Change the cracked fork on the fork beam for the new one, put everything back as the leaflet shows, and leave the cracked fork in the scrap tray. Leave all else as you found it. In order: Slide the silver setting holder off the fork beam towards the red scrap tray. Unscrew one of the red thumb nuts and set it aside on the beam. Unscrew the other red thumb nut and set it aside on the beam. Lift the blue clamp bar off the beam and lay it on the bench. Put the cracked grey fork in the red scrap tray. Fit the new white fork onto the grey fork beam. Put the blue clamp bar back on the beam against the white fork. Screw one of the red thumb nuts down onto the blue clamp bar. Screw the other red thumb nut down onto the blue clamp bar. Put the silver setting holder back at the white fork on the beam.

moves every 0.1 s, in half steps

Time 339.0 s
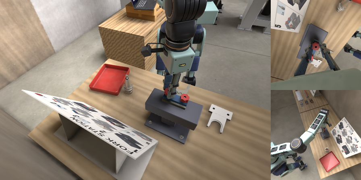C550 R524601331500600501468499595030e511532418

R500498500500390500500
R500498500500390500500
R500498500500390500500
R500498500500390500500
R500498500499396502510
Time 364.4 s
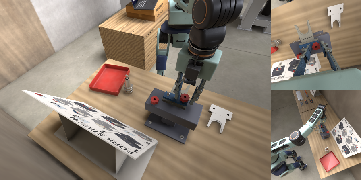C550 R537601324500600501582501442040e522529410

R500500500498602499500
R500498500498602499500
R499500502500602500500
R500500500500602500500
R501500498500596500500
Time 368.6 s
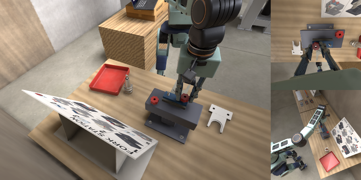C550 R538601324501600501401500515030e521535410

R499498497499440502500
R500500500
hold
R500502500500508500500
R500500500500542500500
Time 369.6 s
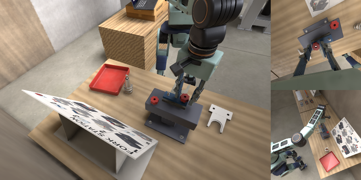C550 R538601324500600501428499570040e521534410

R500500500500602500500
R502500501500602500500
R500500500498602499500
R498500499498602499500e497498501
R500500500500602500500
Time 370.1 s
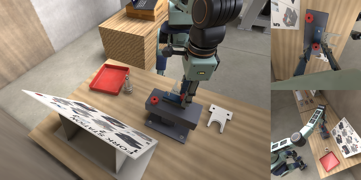C550 R537601324500600501516499599040e521532410

R500500500500602500500
R503500499498602499500
R500500500498602499500
R499498502500602500500
R500500500500602500500e501500498
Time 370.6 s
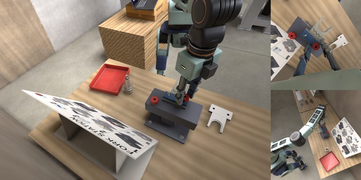C550 R538601324500600501590500544040e522530410

R500500500500604500500
R498502499500604500500
R500500500500602500500
R502500501500600500500
R500500500500602500500
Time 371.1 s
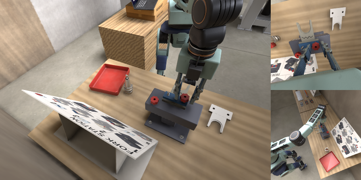C550 R538601324500600501587501451040e522529410

R500498500498602499500
R500500500500604500500
R500500500500602500500
R500500500500602500500e502496501
R500498500500596500500
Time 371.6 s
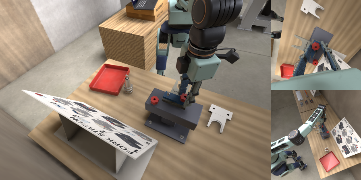C550 R538601324500600501510501400040e523526411

R497500501500560500500
R500500500
R502500501500502500500
R501500498500500500480
hold
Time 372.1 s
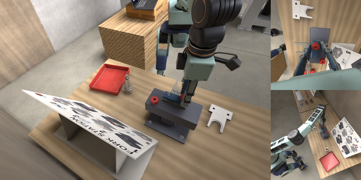C550 R538601324500600501483501401038e524526411

hold
R500500500
hold
hold
hold
hold
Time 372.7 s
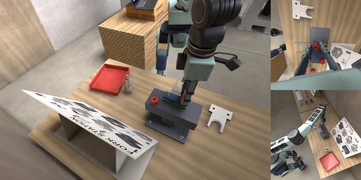C550 R538601324500600501483501401030e524526410

R500500500500458500500
R500500500500414500500
R500500500500398500500
R500500500500398500500
R500500500500398500500
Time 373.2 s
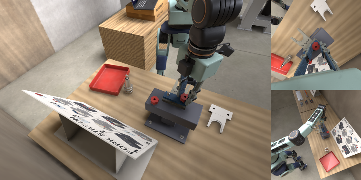C550 R538601324500600501558501419030e523527410

R500500500500398500500
R500500500500398500500
R500500500500398500500
R500500500500398500500e495514497
R500500500500398500500
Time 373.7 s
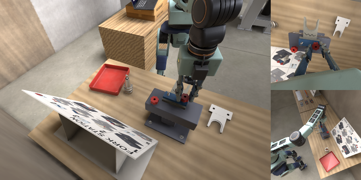C550 R538601324500600501600500501030e522530410

R500500500500396500500
R500500500500398500500
R500500500502398501500
R498500499502398501500
R498500499500398500500
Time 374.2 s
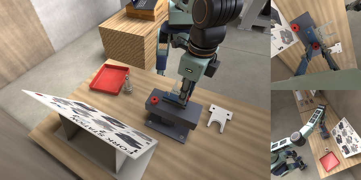C550 R538601324500600501564499577030e522531410

R498500499500398500500
R498500499500398500500
R498500499500398500500e496514500
R498500499500396500500
R498500499500398500500
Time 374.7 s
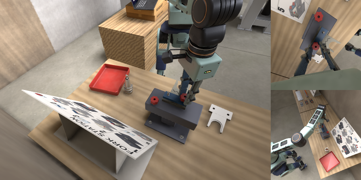C550 R538601324500600501465499594030e521534410

R498500499500400500500
R498500499500398500500
R498500499500398500500
R499500497500396500500
R499500497500398500500
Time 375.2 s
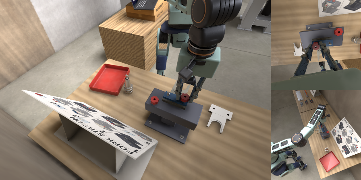C550 R538601324501600501403500524030e520535410

R499500497499404502510
R499500497499440502500
hold
hold
R500500500500508500500
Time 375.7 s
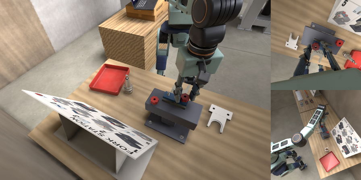C550 R537601324500600501401500489040e521535410

R500500500500542500500e501506498
R500500500500582500500
R502500501500600500500
R500498500500602500500
R500500500500602500500
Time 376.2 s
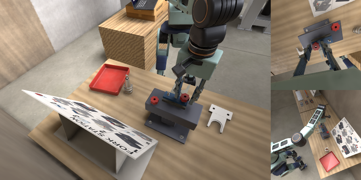C550 R537601324500600501422499563040e521534410

R500500500498602499500
R500500500498602499500
R499500502500602500500
R500500500500604500500e500502500
R500500500500602500500
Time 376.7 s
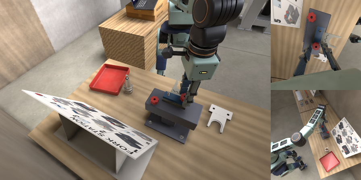C550 R538601324500600501508499600040e521533410

R500500500498602499500
R500500500498602499500
R500500500500604500500
R500500500500604500500
R502500501500602500500
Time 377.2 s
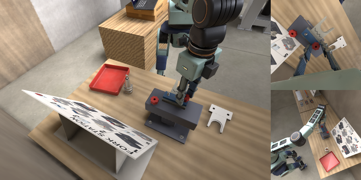C550 R538601324500600501581499559040e522531410

R499500502500604500500
R500500500500602500500
R501500498500602500500
R501500498498602499500e500496500
R498500499498604499500
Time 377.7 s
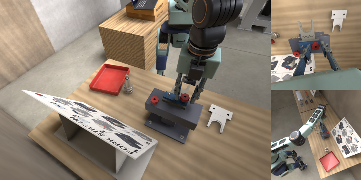C550 R538601324500600501594500467040e522529410

R499500502500604500500
R499498502500602500500
R500500500500602500500
R500500500500602500500e503496499
R500500500500604500500
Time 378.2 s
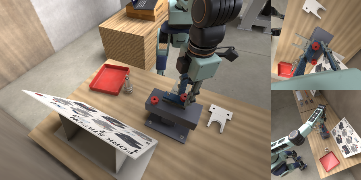C550 R537601324500600501526501403040e523527411

R500500500500596500500
R500500500500560500500
hold
hold
R500500500500498500481
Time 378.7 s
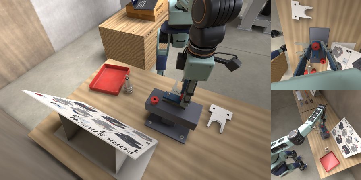C550 R537601324500600501480501402040e524526411

hold
R500500500500500500500
hold
hold
hold
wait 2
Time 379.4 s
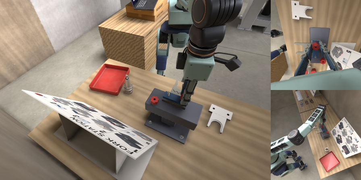C550 R537601324500600501480501402029e524526411

R501500498500458500500
R501500498500414500500
R500498500500398500500
R500498500500396500500
R500498500500396500500
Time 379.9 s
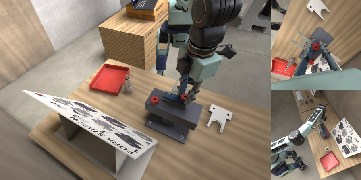C550 R537601324500600501548501412029e523527411

R500498500500398500500
R500498500500398500500e495516497
R500498500500396500500
R500498500500396500500
R500498500502396501500
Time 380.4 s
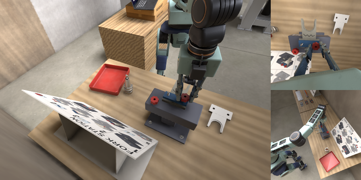C550 R538601324500600501599500490029e522530411

R500498500502398501500
R499498502500398500500
R499498502500396500500
R497498501500396500500
R498498499500398500500
